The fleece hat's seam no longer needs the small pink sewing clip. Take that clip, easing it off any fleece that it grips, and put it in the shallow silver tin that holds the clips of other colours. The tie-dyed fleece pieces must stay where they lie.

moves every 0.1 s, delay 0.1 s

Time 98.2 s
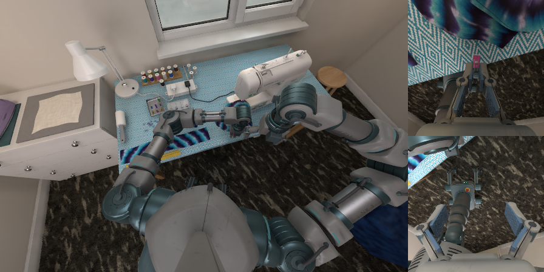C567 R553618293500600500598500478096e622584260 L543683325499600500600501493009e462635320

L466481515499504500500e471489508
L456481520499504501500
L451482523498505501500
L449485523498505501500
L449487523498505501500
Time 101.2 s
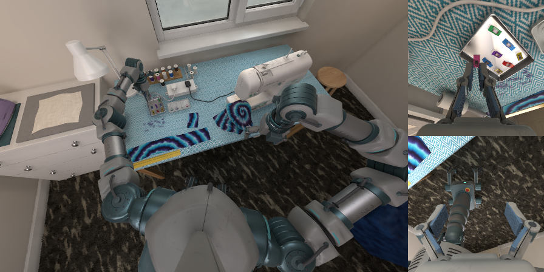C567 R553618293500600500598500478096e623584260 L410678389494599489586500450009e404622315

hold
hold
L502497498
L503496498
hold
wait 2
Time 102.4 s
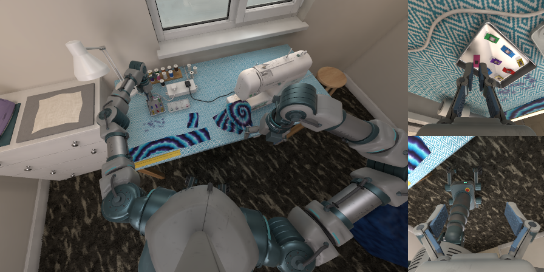C567 R553618293500600500598500478096e623584260 L412686390493599490583500444009e407625316

L502510499501501500500
L501506499
L501503499
hold
hold
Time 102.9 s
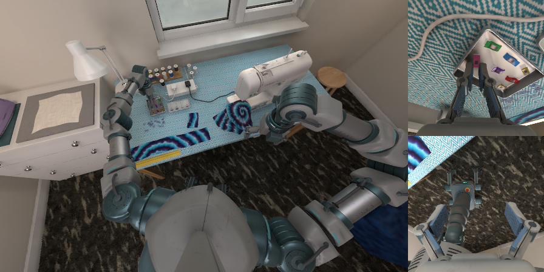C567 R553618293500600500598500478096e623584260 L412689391493599491582500443009e408627316

hold
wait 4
L500498497500500500514
L501498497500500500508
L501498498
hold
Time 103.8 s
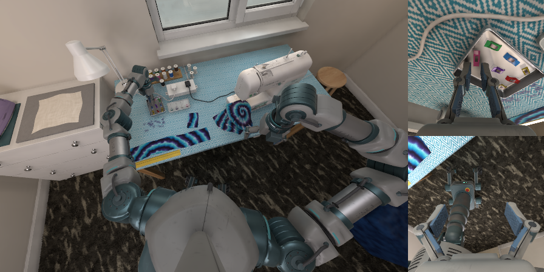C567 R553618293500600500598500478096e623584260 L412689391493599491582500443017e408627316

L501493498
L501485496
L502475495500500500528
L506465494
L513459491500500500540
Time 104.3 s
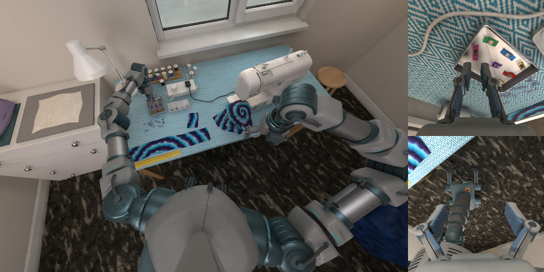C567 R553618293500600500598500478096e623584260 L413682390493599491582500443026e405624315

L521457486500500500540e492484498
L524462484500500500540e494485499
L522472485499500500523
L515483489
L507492495
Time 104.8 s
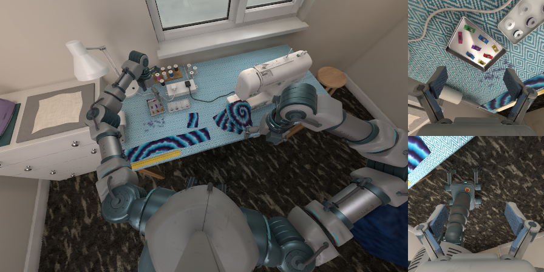C567 R553618293500600500598500478096e623584260 L423664384493599491582501443096e400618313

hold
hold
hold
L501498498
hold
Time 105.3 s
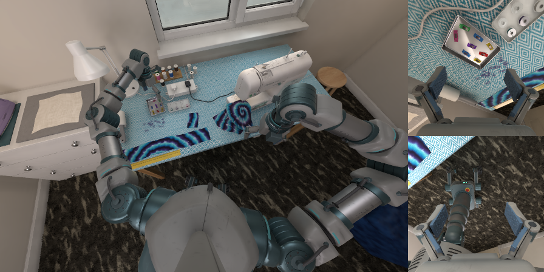C567 R553618293500600500598500478096e623584260 L424664383493599490582500443096e400618313

hold
hold
hold
hold
hold
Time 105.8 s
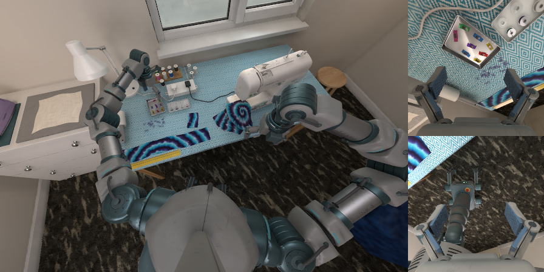C567 R553618293500600500598500478096e623584260 L424664383493599490582500443096e400618313

done
